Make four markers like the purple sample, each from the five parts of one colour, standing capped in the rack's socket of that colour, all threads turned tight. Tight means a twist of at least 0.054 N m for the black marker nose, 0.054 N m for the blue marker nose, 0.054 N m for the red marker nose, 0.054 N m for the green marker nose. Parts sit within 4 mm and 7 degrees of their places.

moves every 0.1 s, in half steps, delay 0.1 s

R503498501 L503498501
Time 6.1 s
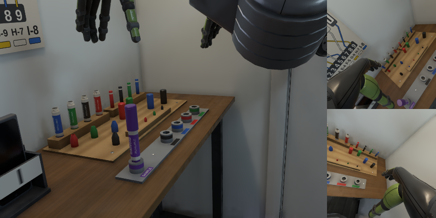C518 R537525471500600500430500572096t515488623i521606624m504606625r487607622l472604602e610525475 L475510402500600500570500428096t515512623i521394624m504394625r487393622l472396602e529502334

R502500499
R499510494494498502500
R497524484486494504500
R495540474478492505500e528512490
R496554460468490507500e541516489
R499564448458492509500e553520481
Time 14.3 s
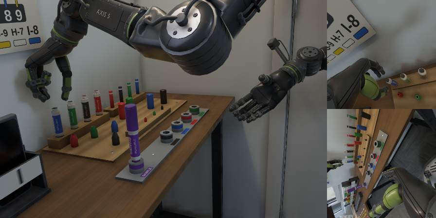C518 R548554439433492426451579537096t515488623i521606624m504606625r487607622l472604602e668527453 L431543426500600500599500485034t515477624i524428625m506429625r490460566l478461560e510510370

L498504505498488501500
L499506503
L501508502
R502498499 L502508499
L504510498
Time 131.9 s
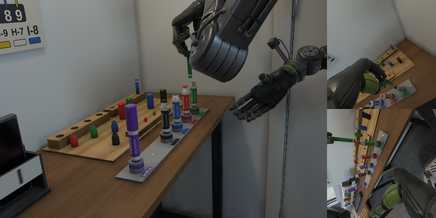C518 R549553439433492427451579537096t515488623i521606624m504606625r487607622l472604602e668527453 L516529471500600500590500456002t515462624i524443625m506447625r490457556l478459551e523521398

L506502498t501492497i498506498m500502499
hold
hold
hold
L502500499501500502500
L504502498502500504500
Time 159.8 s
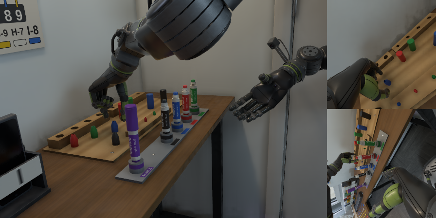C518 R548553439433492426451579537096t515488623i521606624m504606625r487607622l472604602e668527453 L462564444500600501584500446024t515481625i515428626m506456575r490459566l479461560e507503359

Lt500498499i500506499m500500499l500500499
Lt500497500i500502500
L502498499t500496499i500504499
Lt501491498i501507498m500500498r500500498l500499498
Lt500499500i500499500m500500501r500501500l500500501
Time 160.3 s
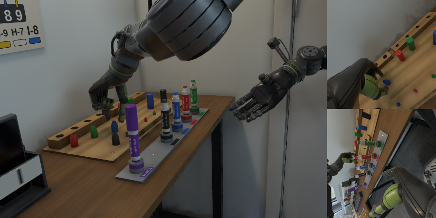C518 R548553439433492426451579537096t515488623i521606624m504606625r487607622l472604602e668527453 L462564444500600501584500446016t515475624i515432625m506457574r490459566l479461559e507503359

Lt500502501r500500501l500500501
hold
hold
L501500502
L500506500
L502512499
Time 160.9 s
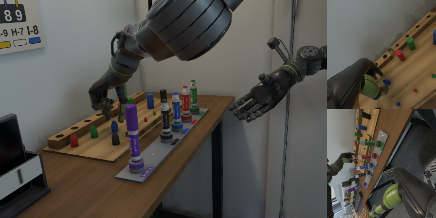C518 R548553439433492426451579537096t515488623i521606624m504606625r487607622l472604602e668527453 L461565444500600501584500446018t515476625i515430625m506457574r490459566l479461560e507503359

L502514499
L502514499501498502500
L502514499
L502514499
L500512500
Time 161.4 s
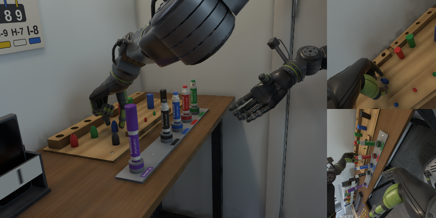C518 R548553439433492426451579537096t515488623i521606624m504606625r487607622l472604602e668527453 L461569444499600501585501447018t515476625i515430625m506457574r490459566l479461560e508504359

L501508502
hold
L503498501498500501500
hold
Lt500497500
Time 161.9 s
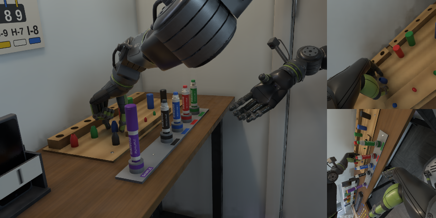C518 R548553439433492426451579537096t515488623i521606624m504606625r487607622l472604602e668527453 L461571443499600500585501447018t515476625i515430625m506457574r490459566l479461560e509505360

Lt500494500i500504500
L501498502t500494500
L500498504t500494500i500504500
Lt500495500i500504500
Lt500495500i500504500
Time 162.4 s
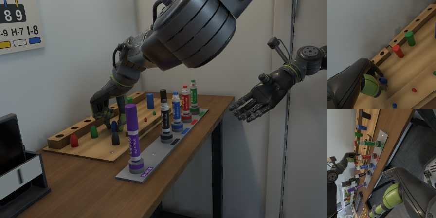C518 R548553439433492426451579537096t515488623i521606624m504606625r487607622l472604602e668527453 L461571444499600500585501447010t515470625i515434625m506457574r490459566l479461560e509506361

Lt500495500i500504500
Lt500499500i500501500
Lt500495498i500505498m500500499r500500499l500500499
L502498499t500491497i501509497m500500497r500500497l501500497
Lt500490496i501510497
Lt501490497m500500497r500500497l501499497
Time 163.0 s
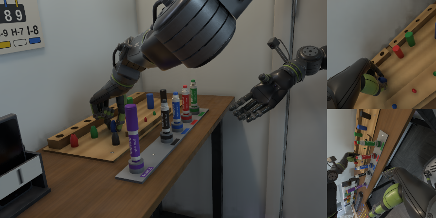C518 R548553439433492426451579537096t515488623i521606624m504606625r487607622l472604602e668527453 L461571444499600500585501447004t515466624i515437625m506456573r490459565l479461559e509506361

Lm500500497r500500497l501500497
Lm500500497r500500497
Lm500500497r500500497l500500498
hold
Lm500500497r500499497l500500498
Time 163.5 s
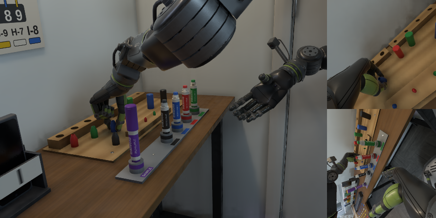C518 R548553439433492426451579537096t515488623i521606624m504606625r487607622l472604602e668527453 L461571444499600500585501447004t515465624i515437625m506456568r490460560l479460554e509506361

hold
L503492501m500500497r500499498l500499498
L503486501
L500478500m500499497r499499498
L500468500
L503464501r499499499l500499499
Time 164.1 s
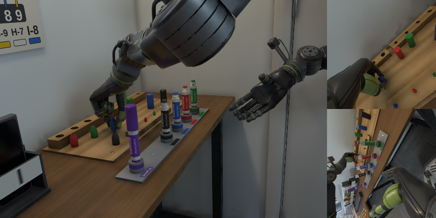C518 R548553439433492426451579537096t515488623i521606624m504606625r487607622l472604602e668527453 L461569444499600500585501447004t515465624i515437625m506456564r490458557l479460552e508505360

L503464501
L503460501
L503456501
L512454502
L523454499
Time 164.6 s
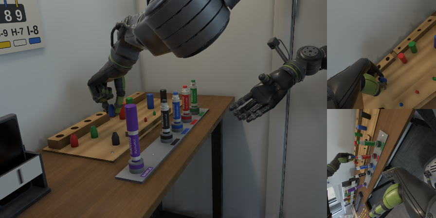C518 R548553439433492426451579537096t515488623i521606624m504606625r487607622l472604602e668527453 L461558444499600500585501447004t515465624i515437625m506455563r490458556l478459551e506501358

L535456496e494478481
L547460493
L553464492
L559468494499500498500
L561468495
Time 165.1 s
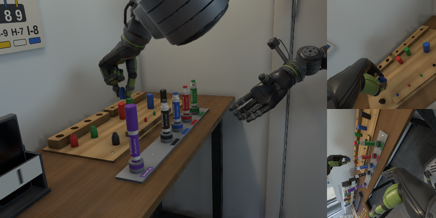C518 R548553439433492426451579537096t515488623i521606624m504606625r487607622l472604602e668527453 L473547442499600500585501447004t515465624i515437625m506455563r490458556l478459551e506496352

L561468495
L559474494
L559480494
L560488493
L559494494
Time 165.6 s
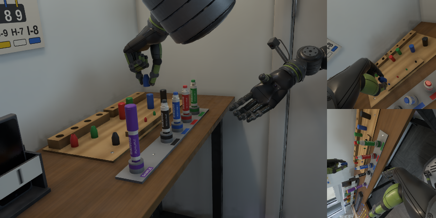C518 R548553439433492426451579537096t515488623i521606624m504606625r487607622l472604602e668527453 L487540441499600500585501447004t515465624i515437625m506455563r490458556l478459551e507496350

L555500496
L549506496
L540512498
L532516499
L522514501
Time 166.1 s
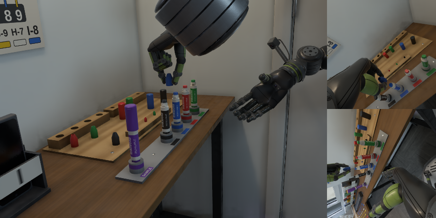C518 R549553439433492426451579537096t515488623i521606624m504606625r487607622l472604602e668527453 L501541439500600500585501447004t515465624i515437625m506455563r490458556l478459551e510500350

hold
hold
hold
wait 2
L502500499502500499500
L502500499504500498500
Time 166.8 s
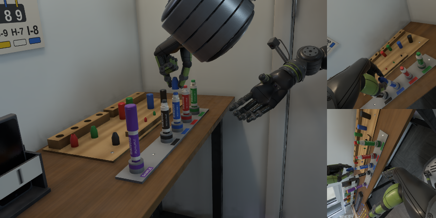C518 R548553439433492426451579537096t515488623i521606624m504606625r487607622l472604602e668527453 L504543439500600500585500447004t515465624i515437625m506455563r490458556l478459551e512502350

L500500500504500498500
L500500500
L500502500502500499500
L503504501
L503506501
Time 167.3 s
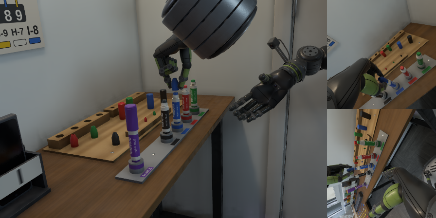C518 R548553439433492426451579537096t515488623i521606624m504606625r487607622l472604602e668527453 L504544439501600503585501447004t515465624i515437625m506455563r490458556l478459551e512501348

L502506499
L500506500
L500506500
L501506502
L501506502
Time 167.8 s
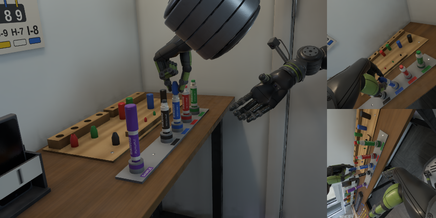C518 R548553439433493426451579537096t515488623i521606624m504606625r487607622l472604602e668527453 L504546438501600503585501447004t515465624i515437625m506455563r490458556l478459551e513501348

L501506502
L501506502
L503506501
L503506501
L501506502
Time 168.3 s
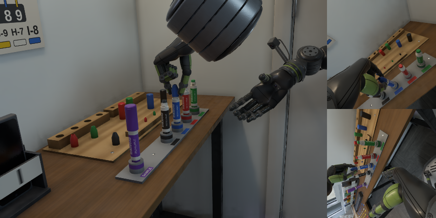C518 R548553439433492426451579537096t515488623i521606624m504606625r487607622l472604602e668527453 L504548439501600503585501447004t515465624i515437625m506455563r490458556l478459551e513502348

L500506500
L501498502
L500496500
hold
hold
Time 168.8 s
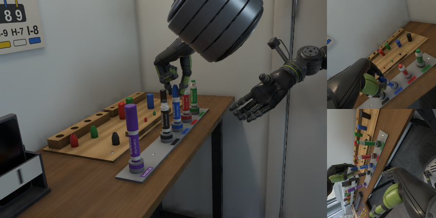C518 R549553439433493426451579537096t515488623i521606624m504606625r487607622l472604602e668527453 L503548439501600503585501447004t515465624i515437625m506455563r490458556l478459551e513502348

L503498501
hold
Lm500500501
Lt500500499i500499499m500500502r500500502l500500501
Lt500505500i500495500m500500503r500501502l500501502
Lr500501503
Lt501503500m500500502l501501502
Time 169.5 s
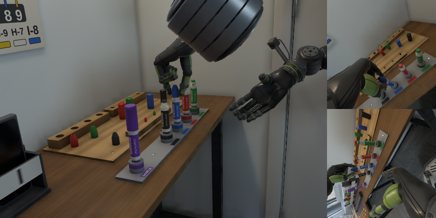C518 R548553439433492426451579537096t515488623i521606624m504606625r487607622l472604602e668527453 L503548438501600503585501447010t515469624i515433625m506455565r490459558l478459553e513502347

Li499499500m500500502r500500502l501500502
hold
Lt501497500i500503500m500500502r500500501
Lt501492499i501509499r500500501l500500501
Lt501487498i502514498
Lt498488497i502514497r500500501
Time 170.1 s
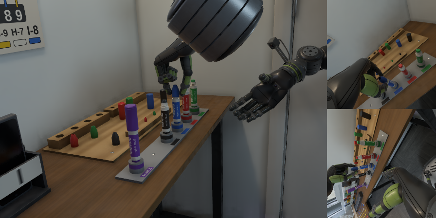C518 R548553439433492426451579537096t515488623i521606624m504606625r487607622l472604602e668527453 L503548439501600503585501447005t516466624i515436625m507455568r490459561l478460555e513502347

Lt497489497m500500501
Li502512496
Lt498488496i503512496
Lt498487496i504512496
Lt498486497i505513497r500500501l501500501
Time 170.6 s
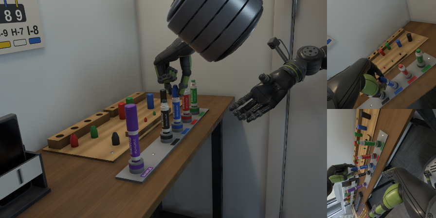C518 R548553439433493426451579537096t515488623i521606624m504606625r487607622l472604602e668527453 L503548439501600503585501447004t512465624i517438625m507455569r490459561l478460555e513502347

Lt499485497i504513496
Lt500485497
Li501514496
Lt498498500i503503500
Lt497501500i504500500
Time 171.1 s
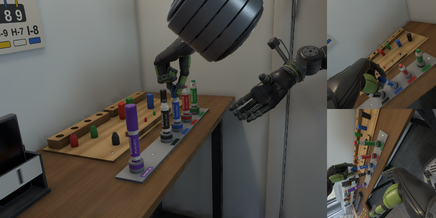C518 R548553439433492426451579537096t515488623i521606624m504606625r487607622l472604602e668527453 L504548439501600503585501447000t505460624i524440625m507455569r490459562l479460556e513502347

Lt496503501i504498500
Lt498503500i502497499
Lt504505500i497494500m500500501
Lt510506500i490493500
Lt513506500i487495500
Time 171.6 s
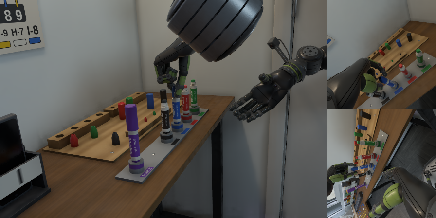C518 R548553439433492426451579537096t515488623i521606624m504606625r487607622l472604602e668527453 L503548438501600503585501447002t502464624i528438625m507455569r490459562l479460556e513502347

Lt511502500i491499500
Lt506496499i496505499
Lt502489497i500511498
Lt501486496i502514497
Lt498488497
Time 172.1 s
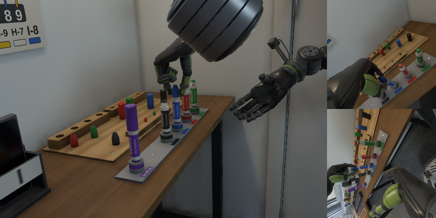C518 R548553439433492426451579537096t515488623i521606624m504606625r487607622l472604602e668527453 L503548439501600503585501447004t516465624i515436625m507455570r490459562l479460556e513502347

Lt497489497i502512497
Lt497488497i502512497
Li503513496
Lt498487497i504513496
Lt499486497i504513496
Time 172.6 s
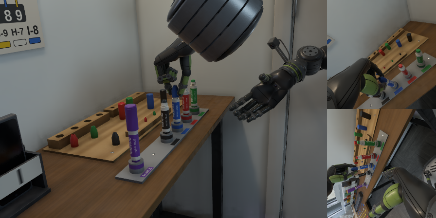C518 R549553439433493426451579537096t515488623i521606624m504606625r487607622l472604602e668527453 L503548439501600503585501447003t512464624i518437625m507455570r490459562l479460556e513502347

Lt499485497i503514496
Lt501485497i502514496
hold
Lt498499500i503501500
Lt496502500i504498500
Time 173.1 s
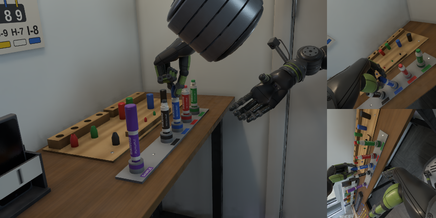C518 R549553439433493426451579537096t515488623i521606624m504606625r487607622l472604602e668527453 L504548439501600503585501447000t505460624i525441625m507455570r490459562l479460556e513502347

Lt496503500i503497500
Lt501505500i499495500
Lt508507500i493494500
Lt513507500i488494500
Lt512505500i489496500
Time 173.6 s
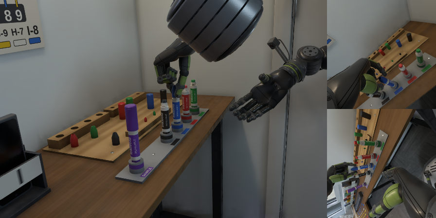C518 R548553439433493426451579537096t515488623i521606624m504606625r487607622l472604602e668527453 L503548438501600503585501447004t504465624i526436625m507455570r490459562l479460556e513502347

Lt508499499i494502499
Lt503491498i499509498
Lt501486497i501514497
Lt498488497i502513497
Lt497489497
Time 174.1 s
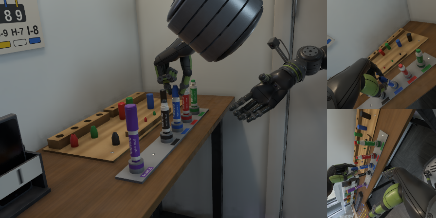C518 R548553439433492426451579537096t515488623i521606624m504606625r487607622l472604602e668527453 L503548439501600503585501447004t516465624i515436625m507455570r490459562l479460556e513502347

Lt497489497
Lt498488497i503513497
Lt498487497i504513497
Lt498486497i504513496
Lt499485497i503514496
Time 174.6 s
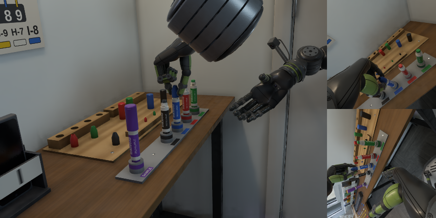C518 R549553439433493426451579537096t515488623i521606624m504606625r487607622l472604602e668527453 L503548439501600503585501447003t511464624i518437625m507455570r490459562l479460556e513502347

Li502514496
Lt503486497
Lt498498500i502502500
Lt496501500i503499500
Lt496503500i504498499
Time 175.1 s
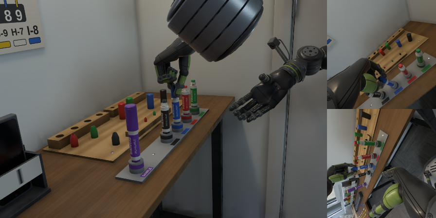C518 R548553439433492426451579537096t515488623i521606624m504606625r487607622l472604602e668527453 L503548439501600503585501447000t504460624i525441625m507455570r490459562l479460556e513502347

Lt499504500i501497499
Lt505506500i496494500
Lt511507500i490493500
Lt513505500i488495500
Lt510501500i492500500
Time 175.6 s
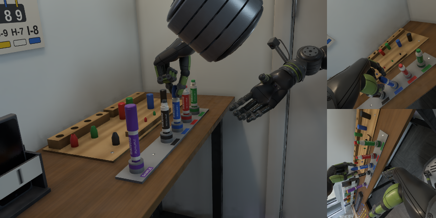C518 R548553439433492426451579537096t515488623i521606624m504606625r487607622l472604602e668527453 L503548438501600503585501447007t507467624i523435625m507455570r490459562l479460556e513502347

Lt505494498i497507499
Lt502488497i501513498
Lt501486497i502514497
Lt498488497
Lt497488497
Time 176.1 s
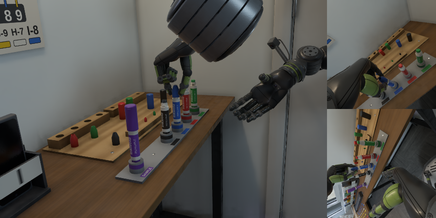C518 R548553439433492426451579537096t515488623i521606624m504606625r487607622l472604602e668527453 L503548439501600503585501447004t516465624i516437625m507455570r490459562l479460556e513502347

Li503512496
Lt498487497i504513496
Lt498487497i504513496
Lt498486497i503513496
Lt500485497i502514496
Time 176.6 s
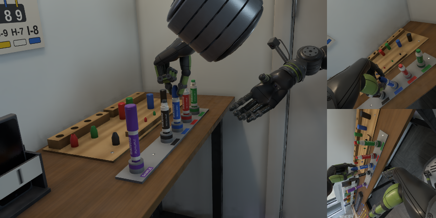C518 R548553439433493426451579537096t515488623i521606624m504606625r487607622l472604602e668527453 L503548439501600503585501447003t510464624i520437625m507455570r490459562l479460556e513502347

Li501514496
hold
L501500502t497500500i503501500
Lt496503500i505498500
Li503497500
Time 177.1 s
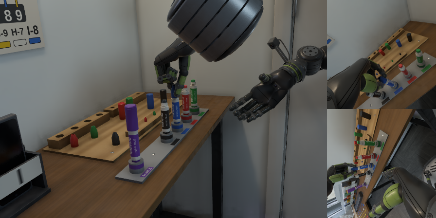C518 R548553439433492426451579537096t515488623i521606624m504606625r487607622l472604602e668527453 L503548439501600503585501447000t503461624i526441625m507455570r490459562l479460556e513502347

Lt502506500i498495500
Lt508507500i491494500
Lt513506500i487494500
Lt512503500i490498500
Lt507497499i495504499
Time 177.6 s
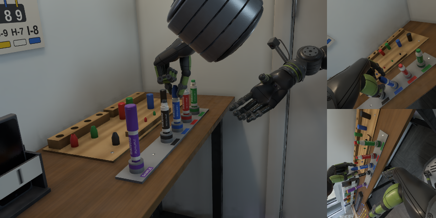C518 R548553439433492426451579537096t515488623i521606624m504606625r487607622l472604602e668527453 L503548439501600503585501447008t509468624i520434625m507455570r490459562l479460556e514502347

Lt503490498i500510498
Lt501486497i502514497
Lt498488497i502513497
Lt497489497
Lt497488496i503512496
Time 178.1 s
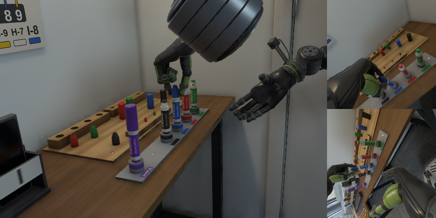C518 R548553439433492426451579537096t515488623i521606624m504606625r487607622l472604602e668527453 L503548439501600503585501447004t515465624i515437625m507455570r490459562l479460556e514502348

Li504513496
Lt498487497i504513496
Lt499486497i504513496
Lt500485497i503513496
Lt501485497i502513496
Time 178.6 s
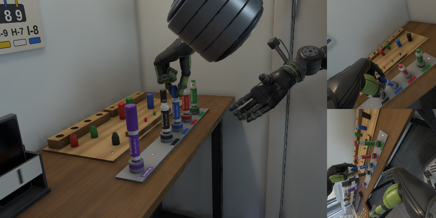C518 R548553439433493426451579537096t515488623i521606624m504606625r487607622l472604602e668527453 L503548439501600503585501447001t508463624i522439625m507455570r490459562l479460556e513502347

Li499513496
Lt498499500i502502500
Lt496502500i503499500
Lt496503501i504498500
Lt500505500i501496500
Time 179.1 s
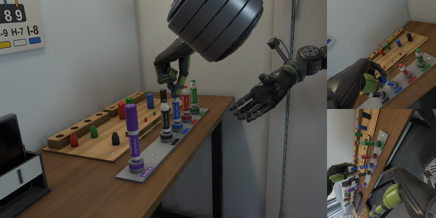C518 R548553439433492426451579537096t515488623i521606624m504606625r487607622l472604602e668527453 L503548439501600503585501447000t503461624i526440625m507455570r490459562l479460556e513502347

Lt507507500i495494500
Lt513507500i489494500
Lt513505500i488496500
Lt508499499i492501499
Lt504492498i498508499
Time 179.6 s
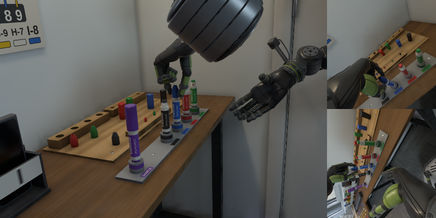C518 R548553439433492426451579537096t515488623i521606624m504606625r487607622l472604602e668527453 L503548439501600503585501447010t514469625i517433625m507455570r490459562l479460556e513502348

Lt501487497i501513498
Lt498488497i502513497
hold
Lt497489497i502512496
Lt498488497i503512496
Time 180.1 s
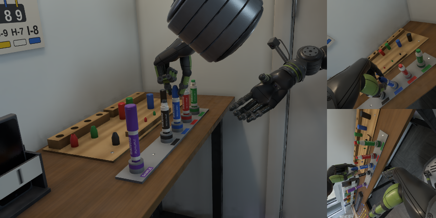C518 R548553439433492426451579537096t515488623i521606624m504606625r487607622l472604602e668527453 L503548439501600503585501447004t514465624i516437625m507455570r490459562l479460556e514502348

Lt499487497i504513497
Lt499486497i504513497
Lt500486497i503513496
Lt501485497i502513496
Li501513496
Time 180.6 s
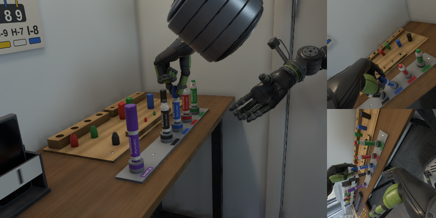C518 R549553439433493426451579537096t515488623i521606624m504606625r487607622l472604602e668527453 L503548439501600503585501447001t507463624i521439626m507455570r490459562l479460556e513502348

Lt498498500i503503500
Lt497500500i504500500
Lt496502500i505498499
Lt498503500i502497499
L503500501t504506500i497494500
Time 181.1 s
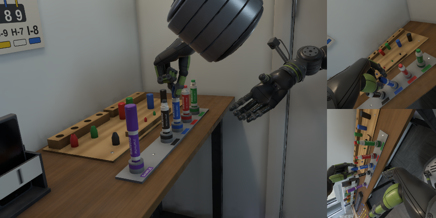C518 R548553439433492426451579537096t515488623i521606624m504606625r487607622l472604602e668527453 L503548439501600503585501447000t502462624i528440625m507455570r490459562l479460556e513502347

Lt510507500i490494500
Lt513506500i487495500
L501498502t511502500i491499500
Lt506495499i496505499
Lt502489497i500512498
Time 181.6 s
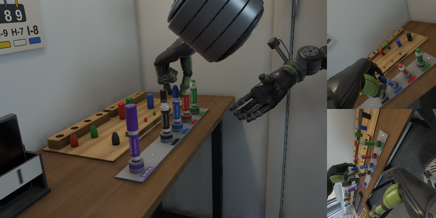C518 R548553439433492426451579537096t515488623i521606624m504606625r487607622l472604602e668527453 L504548438501600503585501447010t514469624i516433625m507455570r490459562l479460556e514502347

Lt501486497i502514497
Lt497488497i502513497
hold
Li503512496
Lt498487496i504513496
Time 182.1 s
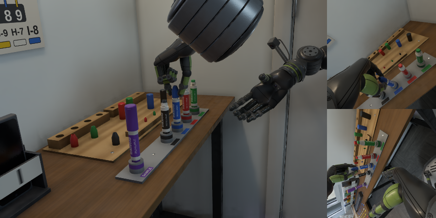C518 R548553439433492426451579537096t515488623i521606624m504606625r487607622l472604602e668527453 L503548439501600503585501447004t514465624i515437625m507455570r490459562l479460556e514502347

Li504513496
Lt499486497i504513496
Lt500486497
Lt501486498i501514497
Lt503486498
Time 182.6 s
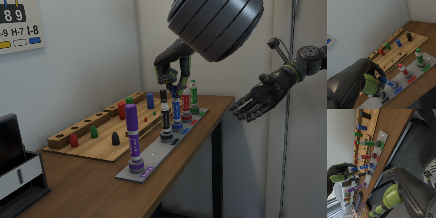C518 R548553439433493426451579537096t515488623i521606624m504606625r487607622l472604602e668527453 L504548439501600503585501447000t506462624i523439625m507455570r490459562l479460556e514502347

Lt498499500i503502500
Lt496502500i505499499
Lt497503500i504497499
Lt501505500i500495500
Lt508507500i493493500
